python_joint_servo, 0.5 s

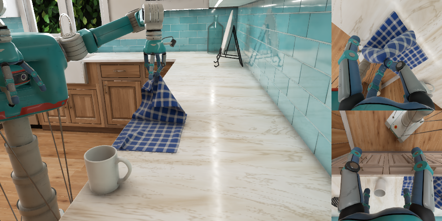R joints 106 28 -70 84 107 -97 -10, 418 1 232, 0 0 -100, 0 100 0, 126, tips 0 -73 123, 72 0 123, 0 72 123, -72 0 123. L joints 80 105 -69 110 -71 93 68, 360 482 200, 0 0 -100, 71 70 0, 0, tips 0 5 124, 76 0 122, 0 -8 124, -85 0 118. Torso joints 477. Camera 1141 -23 401, -77 53 -36, 58 81 -3
right.servo_j([1.854, 0.483, -1.214, 1.459, 1.869, -1.698, -0.175])
right.gripper.move(0.126)
right.move_thumb(0.000, -0.073, 0.123)
right.move_index(0.072, 0.000, 0.123)
right.move_middle(0.000, 0.072, 0.123)
right.move_ring(-0.072, 0.000, 0.123)
left.servo_j([1.400, 1.831, -1.211, 1.913, -1.240, 1.622, 1.195])
left.gripper.move(0.000)
left.move_thumb(0.000, 0.005, 0.124)
left.move_index(0.076, 0.000, 0.122)
left.move_middle(0.000, -0.008, 0.124)
left.move_ring(-0.085, 0.000, 0.118)
torso.move(0.477)

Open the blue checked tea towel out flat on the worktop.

left.servo_j([1.305, 2.157, -1.275, 1.914, -1.190, 1.553, 0.845])
left.move_thumb(0.000, -0.020, 0.105)
left.move_middle(0.000, 0.026, 0.096)
